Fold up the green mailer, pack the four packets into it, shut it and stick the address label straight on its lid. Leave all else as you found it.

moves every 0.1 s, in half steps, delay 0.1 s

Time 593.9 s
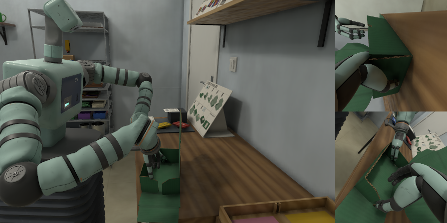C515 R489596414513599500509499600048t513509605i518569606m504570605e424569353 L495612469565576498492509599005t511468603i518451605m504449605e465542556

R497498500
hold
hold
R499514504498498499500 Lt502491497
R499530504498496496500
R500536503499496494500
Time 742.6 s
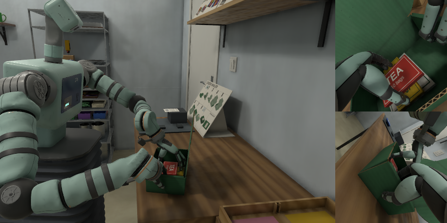C515 R497609416533592522510474596008t512529604i517549605m504550605e414584360 L503609446500600499401501511072t512503605i518419605m503417605e460566522

L499474504
L499466504e510482503
L498464503
L495460506
L495454514
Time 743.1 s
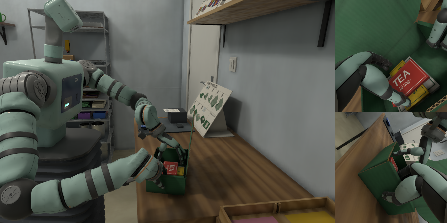C515 R497609416533592522509474596008t512529604i517549605m504550605e414584360 L502601447501600499401501511075t512505605i518417605m503417605e462563523

L493454520
L489456522
L488464539500498500500
L489476567500494500500
L489484584500492500500
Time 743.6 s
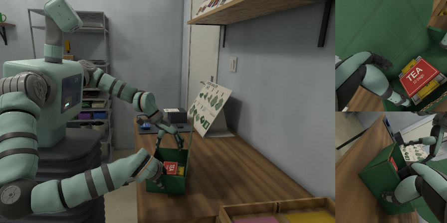C515 R497609416533592522509474596008t512529604i517549605m504550605e414584360 L500591457501600499400501509075t512505605i518417605m503417605e463561532

L488490592502492501500
L488492592502490501500e489496577
L488494592502490501500
L488492592502490501500
L485492592502490501500
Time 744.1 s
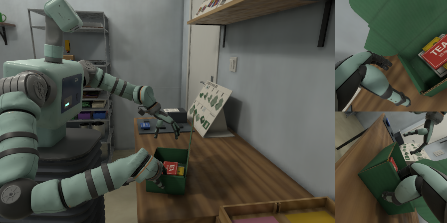C515 R497609417533592522510474596008t512529604i517549605m504550605e414584360 L497589481501600499400501501075t512505605i518417605m503417605e459561554

L481494591502492501500
L474498586502494501500
L469502584502494501500
L464506586500494500500
L462506586500494500500
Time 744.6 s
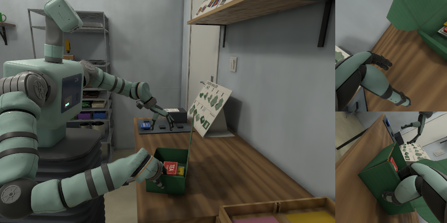C515 R497609417533592522509474596008t512529604i517549605m504550605e414584360 L489590507502600499400502494075t512505605i518417605m503417605e448559575

L462504586502494501500
L462506586500494503500
L460506585
L463504585502496501500
L467504583502494501500
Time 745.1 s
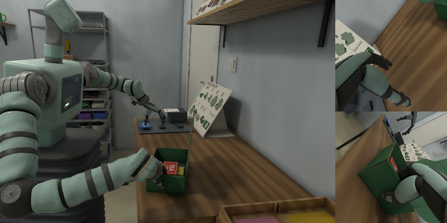C515 R497609417533592522509474596008t512529604i517549605m504550605e414584360 L480591528501600499400501491075t512505605i518417605m503417605e427551595

L467506583500494500500
L461506584500494500500
L460502582
L463498578502496501500
L470504573
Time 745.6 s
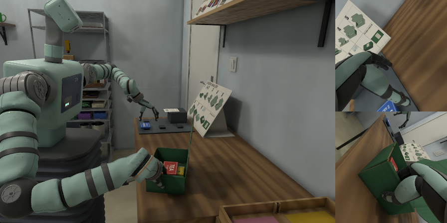C515 R497609417533592522509474596008t512529604i517549605m504550605e414584361 L470593551501600499401501486075t512505605i518417605m503417605e404528605

L476516565500496500500
L483524562500496500500
L488526562
L488526562500498500500
L487526563500496500500
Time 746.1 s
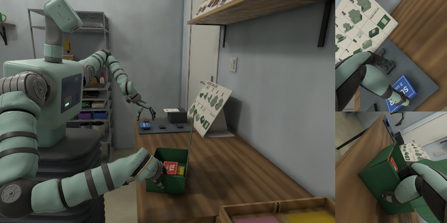C515 R497609417533592522510474596008t512529604i517549605m504550605e415584361 L466600568501600499401501484075t512505605i518417605m503417605e399510603

L488518549
L493506522
hold
hold
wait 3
L498498496
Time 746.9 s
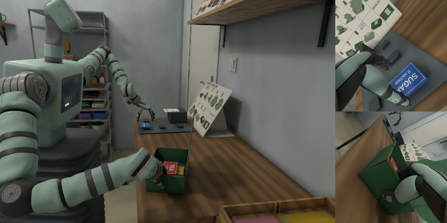C515 R497609417533592521510474596008t512529604i517549605m504550605e414584361 L465603575501600499402501482075t512505605i518417605m503417605e399507602

hold
hold
hold
L498506499
L498516496
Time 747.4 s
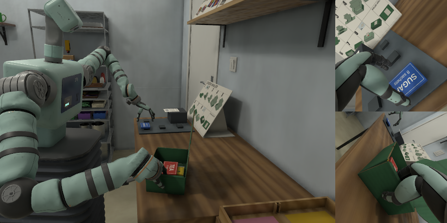C515 R497609417533592522510474596008t512529604i517549605m504550605e414584361 L465604574501600500402501482075t512505605i518417605m503417605e399509602

L496518495
L496518495
L495516496
L496514499
L497512500
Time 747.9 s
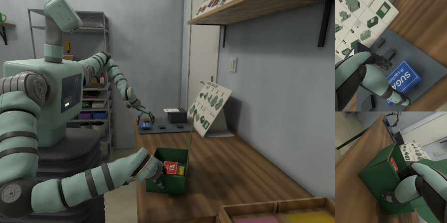C515 R497609417533592521510474596008t512529604i517549605m504550605e414584361 L465609573501600499402501482075t512505605i518417605m503417605e398517605

L497512500
hold
hold
hold
Lt500495500i500505500m500506500
Lt500489500i500511500m500512500
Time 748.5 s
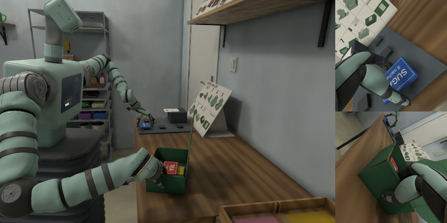C515 R497609417533592521510474596008t512529604i517549605m504550605e415584361 L465611573501600499402501482075t512505605i518417605m503417605e398519605

Lt500489500i500511500m500512500
Lt500490500i500511500m500512500
Lt500490500i500510500m500505500
Lt500501500i500499500m501500500
Lt500495500i500501500m500501500
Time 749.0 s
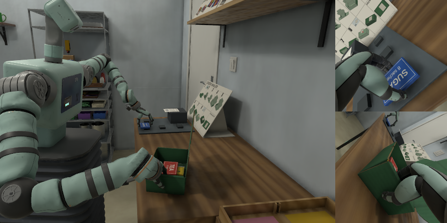C515 R497609417533592521510474596008t512529604i517549605m504550605e414584361 L465611573501600499402501482053t513495605i518429606m504429605e398519605

Lt501489499i500504499m500503499
Lt501485499i500508499m500505499
hold
Lt500486499i500510500m500507500
hold
Lm500507499
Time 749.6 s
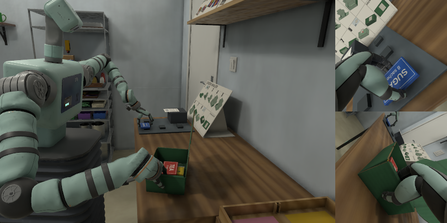C515 R497609417533592521510474596008t512529604i517549605m504550605e414584361 L465611573501600499402501482050t513493605i518430605m504430605e398519605

hold
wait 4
L498494499
L498492499
L498490499
L497488498
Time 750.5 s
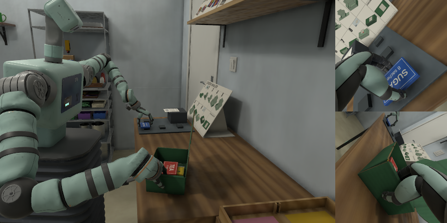C515 R497609417533592521510474596008t512529604i517549605m504550605e414584361 L465610573501600499402501482050t513493605i518430606m504430605e398518605

L496486499
L497482500
L498480499
L498482499
L498488499
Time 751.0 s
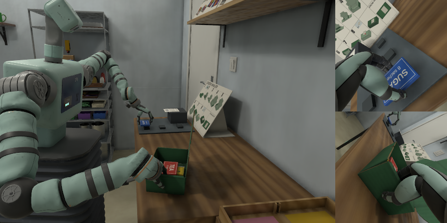C515 R497609417533592521510474596008t512529604i517549605m504550605e414584361 L465606573501600499402501482050t513493605i518430606m504430605e398513604

hold
L497496500
hold
L497494498
L499486492
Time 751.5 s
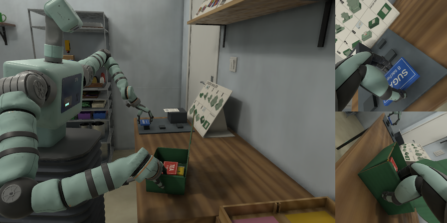C515 R497609417533592521510474596008t512529604i517549605m504550605e414584361 L464606573501600499402501482050t513493605i518430606m504430605e398512603

L504478485
L506474479
L505474476
L504476478500502500500
L507478475
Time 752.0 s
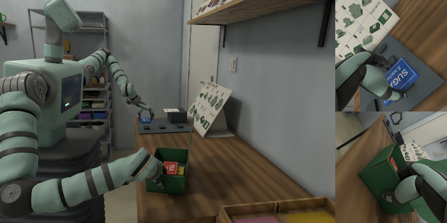C515 R497609417533592521510474596008t512529604i517549605m504550605e415584361 L466600568501600500401501483050t513493605i518430606m504430605e399511603

L514484455500502500500
L524488433498504499500
L524488423498504499500
L522486421500504500500
L524486423500504500500
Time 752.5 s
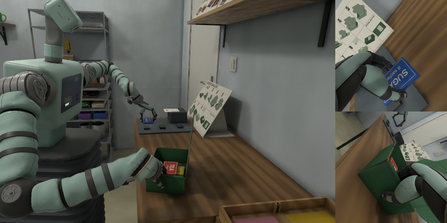C515 R497609417533592521510474596008t512529604i517549605m504550605e415584361 L473597549500600499401500486050t513493605i518430606m504430605e405534605

L527486422501506498500
L528484423501506498500
L531484423500504500500
L531486423500504500500
L531490423498504499500
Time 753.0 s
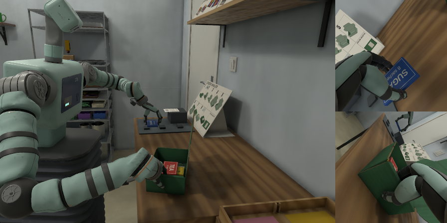C515 R497609417533592521510474596008t512529604i517549605m504550605e414584361 L481594529500600500400500490050t513493605i518430606m504430605e426554595

L528490423498504499500
L525488424500504500500
L528488423500504500500t501485499m500506499
L528488423500504497500
L527486422500506497500
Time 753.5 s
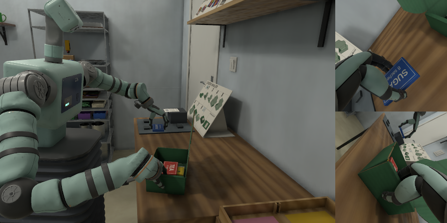C515 R497609417533592521510474596008t512529604i517549605m504550605e414584360 L489592508501600500400501494050t513493605i518430606m503430605e445561577

L525486421
L527486422498504499500
L529486426498504499500
L523490427498506499500
L514496425498510499500
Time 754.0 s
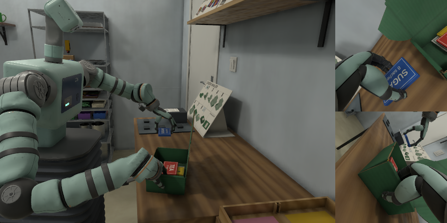C515 R497609417533592522510474596008t512529604i517549605m504550605e414584360 L497589487501600500400501498050t513493605i518430606m503430605e457562558

L509502426498510499500
L506504426498510499500
L508504430498510499500
L511502430498510499500
L509502429498508499500
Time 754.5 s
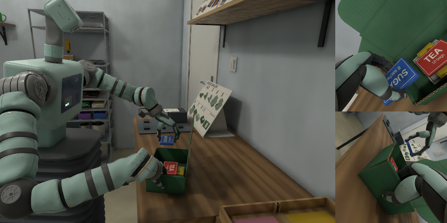C515 R497609417533592522510474596008t512529604i517549605m504550605e414584360 L500591466501600500400501508050t513493605i518430606m503430605e462562540

L509506429498508499500
L506514439
L505520451
L504522455
L503522460
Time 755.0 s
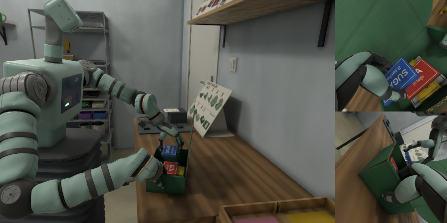C515 R497609416533592522510474596008t512529604i517549605m504550605e414584360 L503596449501600500401501511050t513493605i518430606m503430605e463562524

L501526478
L500530497
L498532503
L499530502
L499520502
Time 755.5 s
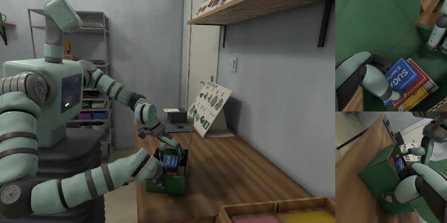C515 R497609417533592522510474596008t512529604i517549605m504550605e414584360 L503604446501600500401501512050t513493605i518430606m503430605e461565521

L499510502
L499506502
L499506502
L499506502
L499506502
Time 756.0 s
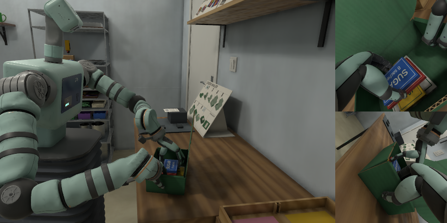C515 R497609417533592522510474596008t512529604i517549605m504550605e414584360 L503607446501600499401501511050t513493605i518430606m503430605e460566521

hold
L498502503
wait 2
L498502503500500500500t501493500i499504500m500503500
Lt499500500i500501500m500501500
Lt500501500i500499500m500499500
Lt500502500i500498500m500498500
Lt500502500i500498500m500497500
Lt500503500i500497500m500497500
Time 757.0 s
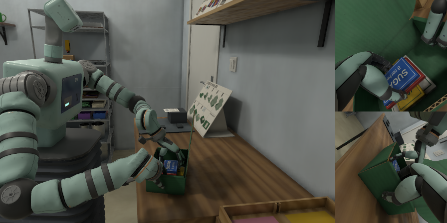C515 R497609417533592522510474596008t512529604i517549605m504550605e414584360 L503608446500600499401500512054t513495605i518428606m503429605e460567521

Lt500508500i500492500m500491500
Lt500509500i500491500m500491500
Lt500507500
Lt500501500
Lt500498500
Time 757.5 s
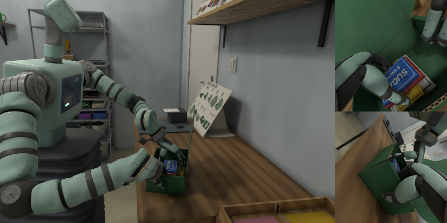C515 R497609416533592522510474596008t512529604i517549605m504550605e414584360 L503608446501600499401501512072t513503605i518419606m503418605e460567521

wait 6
L498496503
hold
hold
hold
Rt500507498i500496498m500497499 L498486503t500504500i500496500m500496500e507490500
Rt501514496i500491497m500495498 L496472502
Rt501519493i499488495m500493497 L497468500
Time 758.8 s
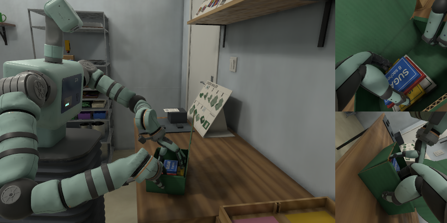C515 R497609417533592522510474596006t512530604i518548604m504549604e414584360 L503606446501600499401501512078t513506605i518415606m503416606e461565522

L497468500
Rm500493497 L495460514492500501500
R498498503 L492452527484500501500
Rm501492497 L491452531483500502500
Rt503517493 L494456531482500504500
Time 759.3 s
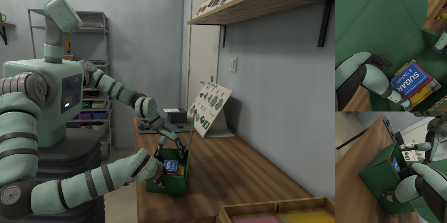C515 R497609417533592522510474596005t511531604i516548604m503549604e414584360 L502595450500600490401501512079t513507604i518415605m503415605e462564529

R499500502 L503470542478500503500
L508484556472500504500
Rt503518492i501487495m500492496 L510490560472500504500
Rt503521491i501486494m500491496 L509490557472500504500
R497502500t504524489i500484493m500490495 L508490556471500505500
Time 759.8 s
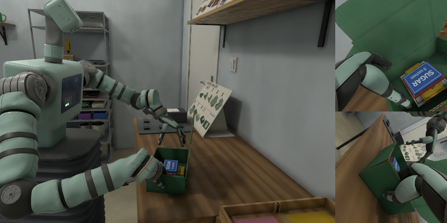C515 R497609417533592522510474596005t512531604i518547604m504549605e414584361 L504590463497594466401501511079t513507604i518415605m503415605e457568548

Rt504525488i498484492 L505488556469500504500e467510573
L505490559470500503500
L507490560472500504500
L508490559472500504500
L510490556470500503500
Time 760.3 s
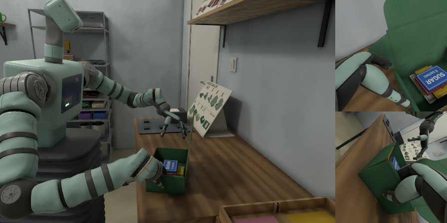C515 R497609417533592522510474596004t512531604i522547604m504549604e414584360 L506588478493581442401500511079t513507604i518415605m503415605e447571567

L516492545472500504500
L522494534472500504500
L524498531472500504500
Rt504525488i495483492 L526500532473500502500
L526500535473500502500
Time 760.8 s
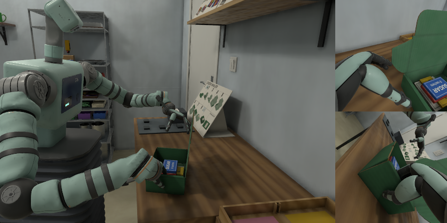C515 R497609417533592522510474596004t512531604i520547604m504549604e414584360 L512586488491562422401500512079t513507604i518415605m503415605e439573574

L527498533475500503500
Rt506525488i501484492 L533496515482498501500
L541494496490498500500
R500500500 L543496487494500501500
L544498486494500501500
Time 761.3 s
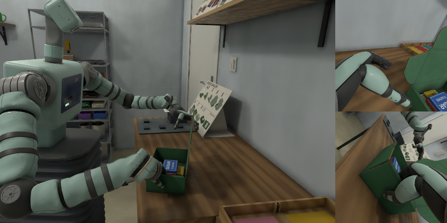C515 R497610417533592521509474596004t511532603i514547604m504549604e414584360 L522586490490550414401500512079t513507604i518415605m503415605e442574570

L543498487494498501500
L541496486494498501500
L545496487
L548498486
L549500485
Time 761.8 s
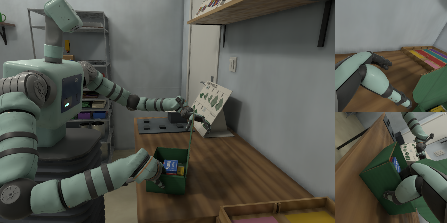C515 R497610417533592521509474596004t511532604i514547604m504549604e414584360 L535586487490546412401500512079t513507604i518415605m503415605e450572559

L547500485
L527498491
hold
hold
hold
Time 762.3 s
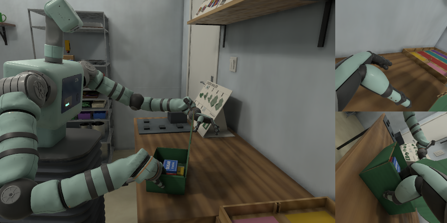C515 R497610417533592521509474596004t511532603i514548604m504549605e414584360 L542586484490546412401500511079t513507604i518415605m503415605e455570553

Rt506524488m500489494 L494496485
L489494469
L486494462
L488496466
L489496482
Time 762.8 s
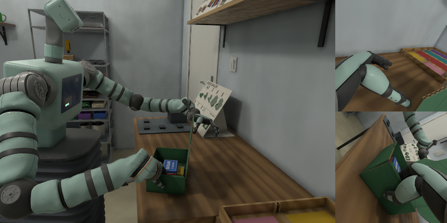C515 R497610417533592522509474596004t511532603i514548604m503549604e414584360 L539586476490547412401500511079t513507604i518415605m503415605e455571551

L487496497
L486498505
L487498507
L484496505
L480494503
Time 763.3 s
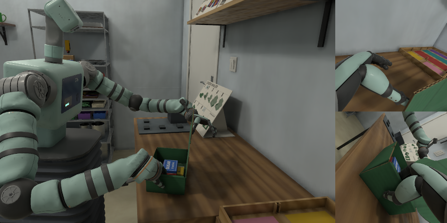C515 R497610417533592522509474596004t511532603i514547604m503549604e414584360 L536586477490547412401500511079t513506605i518415605m503415605e453572554

L480494503
L480496500
L481496498
L484496498
L484496495
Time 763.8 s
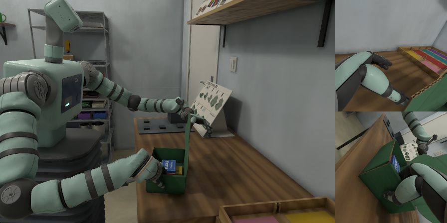C515 R497610417533592522509474596004t510531603i514547604m503549604e414584360 L532585477491547412401500511078t513506605i518415605m503415605e451573557

L483498492t500502500
L485498493
L486496495
L484496491
L485496486
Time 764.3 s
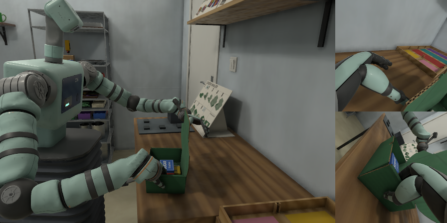C515 R497610417533592522509474596004t509531603i514547604m503549604e414584360 L528585475490547412401500511079t512506604i518415605m503415605e449574559

L485496483
L485496486
L489496492t501502499
Rt509525489
hold
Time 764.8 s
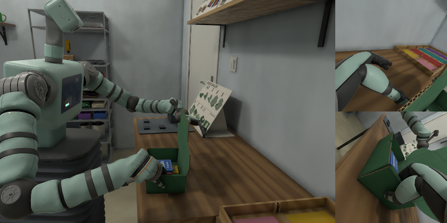C515 R497610417533592522509474596004t509531603i514546603m503549604e414584361 L526585472490547412401500511080t513507604i518415605m503415605e449575558

hold
L496494515500492500500t500499500i500501500m500502500
L494490531500484500500t500493500i500507500m500508500
L494488538500482500500t500490501i500510500m500512500
L493486535500482500500t500489501i500510500
Rt510525488 L491490531500476500500t500503500i500503500m500505500
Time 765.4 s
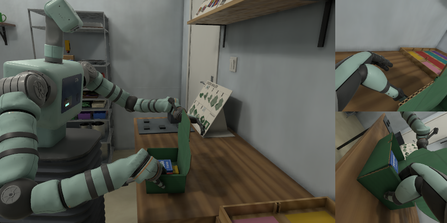C515 R497610417533592521509474596004t509531604i514546603m503549604e414584361 L525583479500547412400500500064t513500604i518423606m503424605e445576564

L491494526500468500500t500518495i500503500m500502500
L489494524500466500500t500514497
L489494524498464499500t500502500
L492494524498464499500t500492501
L491494521500466500500t500490501
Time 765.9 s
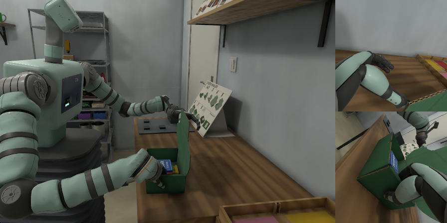C515 R497610417533592522509474596004t509531603i514546603m503549604e414584361 L524582486527546415405500470068t513508604i518427606m503427605e435588560

L489496514500468500500t500491500
L489498512501470498500t500498501m500501500
L488498509501470498500t500490501i500508499m500504499
Rt511525488m501488493 L488496506500470500500t500497500i500500499m500500499
L489496504500472500500t500500499i500498500m500499500
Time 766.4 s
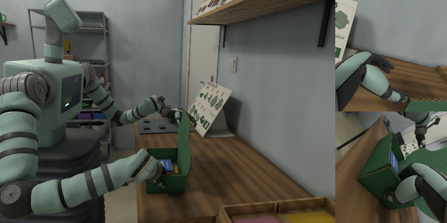C515 R497610417533592521509474596004t509531603i514546603m503549604e414584361 L522581491551546427418500443053t513496606i518431605m503429605e428597548

L491498506500472500500t500502499e486514456
L490498507502470501500i500499500m500500501e493508467
L490496507500470500500t500490500i500508500m500504500e499504474
L488498503500472500500t500499500i500499500m500499500e503504477
L486496499500472500500t500499500i500498500m500499500e502502471
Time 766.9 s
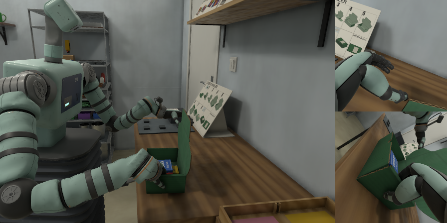C515 R497610417533592521509474596004t510531604i514546603m504549604e414584361 L520581493570546445438500421049t513492605i518431605m503429605e426599539

L485496496500470500500
L485496496500472500500
L490498497500482500500e499502472
hold
hold
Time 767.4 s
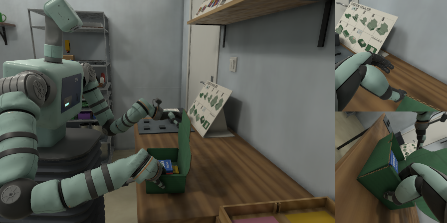C515 R497610417533592522509474596004t510531604i514546603m504549604e414584361 L517581493579546460455500411054t513494605i518427605m503427605e425600531

Lt500501500
Rt511526487m500487493
L498496499500502500500
L497498498
L496498495500502500500
